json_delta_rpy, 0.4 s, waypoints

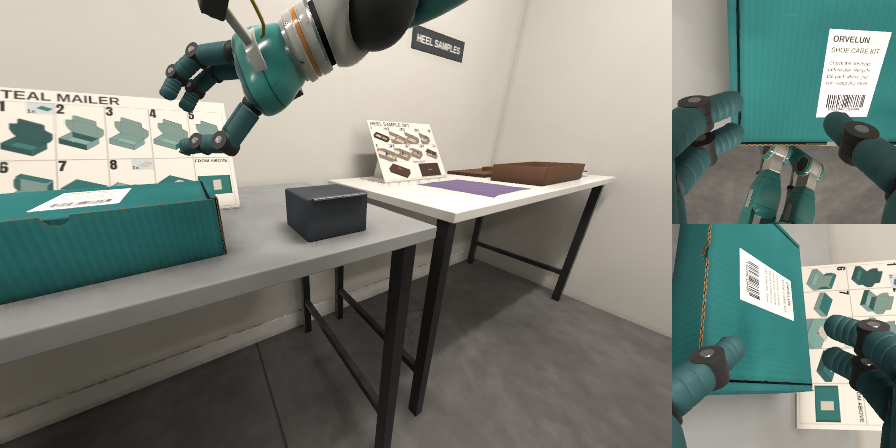R 477 174 181, 13 91 -40, 49 30 82, 50, tips 0 -34 145, 12 33 146, -12 33 147. L 441 431 214, 7 -11 -99, 56 -82 13, 51, tips 0 34 146, 12 -33 147, -12 -34 147. Base. Head 0 19. Camera 189 0 151, 95 0 -33, 0 -100 0

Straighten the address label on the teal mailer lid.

{"right": {"position": {"x": -0.1, "y": 0.1, "z": -0.5}, "grip": 0.40, "thumb": {"thumb_x": 0.0, "thumb_y": -0.2, "thumb_z": -0.2}, "index": {"index_x": 0.0, "index_y": 0.1, "index_z": -0.1}, "middle": {"middle_x": 0.0, "middle_y": 0.4, "middle_z": 0.1}}, "left": {"position": {"x": -8.2, "y": 38.5, "z": 23.5}, "rotation": {"roll": 5.7, "pitch": 4.7, "yaw": -1.8}, "thumb": {"thumb_x": 0.0, "thumb_y": -0.6, "thumb_z": -0.1}, "index": {"index_x": 0.0, "index_y": 0.5, "index_z": 0.1}, "middle": {"middle_x": 0.0, "middle_y": 0.2, "middle_z": 0.0}}, "head": {"pan": 0.1, "tilt": 0.0}}
